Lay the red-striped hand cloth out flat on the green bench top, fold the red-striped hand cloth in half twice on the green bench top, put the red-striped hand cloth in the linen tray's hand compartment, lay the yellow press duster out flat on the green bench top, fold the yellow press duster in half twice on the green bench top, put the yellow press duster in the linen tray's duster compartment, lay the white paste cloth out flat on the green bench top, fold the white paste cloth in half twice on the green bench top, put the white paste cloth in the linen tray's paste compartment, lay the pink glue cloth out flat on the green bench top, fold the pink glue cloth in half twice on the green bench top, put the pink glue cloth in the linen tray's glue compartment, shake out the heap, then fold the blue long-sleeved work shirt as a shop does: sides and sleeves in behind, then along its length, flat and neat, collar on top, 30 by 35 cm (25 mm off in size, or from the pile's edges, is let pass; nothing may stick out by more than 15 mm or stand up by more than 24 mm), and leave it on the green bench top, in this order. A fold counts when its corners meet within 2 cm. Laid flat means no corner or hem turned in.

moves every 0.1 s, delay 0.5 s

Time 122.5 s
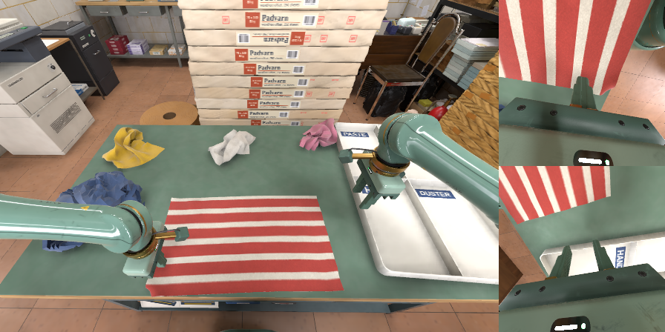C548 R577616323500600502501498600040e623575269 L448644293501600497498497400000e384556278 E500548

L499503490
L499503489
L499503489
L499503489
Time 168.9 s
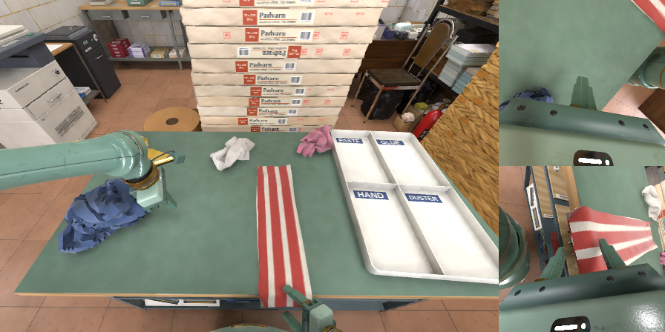C548 R528663273450560563502429570063e615598213 L452623324519598504532498405000e385552280 E500548

hold
hold
R500497498500500500495
R500494496500500500490
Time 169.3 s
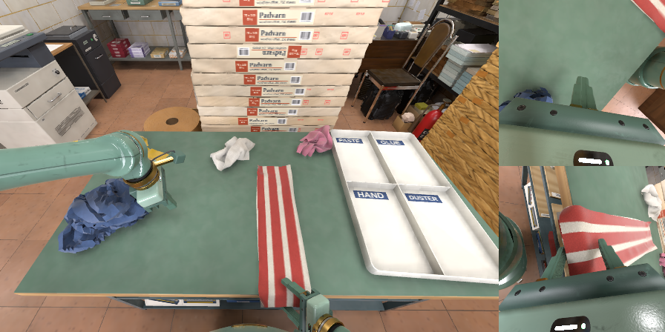C548 R528663277450560563502429570060e615599217 L452623324519598504532498405000e385552280 E500548

R500493495
R500494496500500500495
R500494496
R499494496500500501490
R500495497
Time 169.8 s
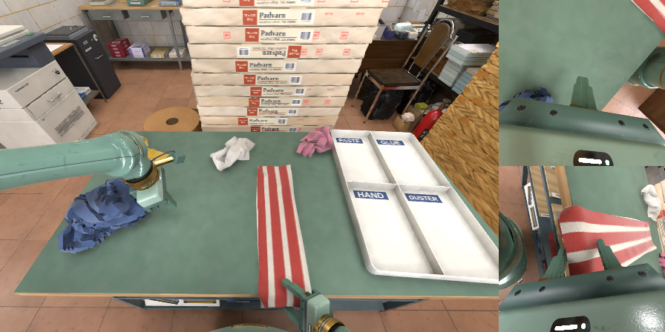C548 R528662277450560563502429570050e615599217 L452623324519598504532498405000e385552280 E500548

R500496499500500500489
R500497500
R500497500
hold
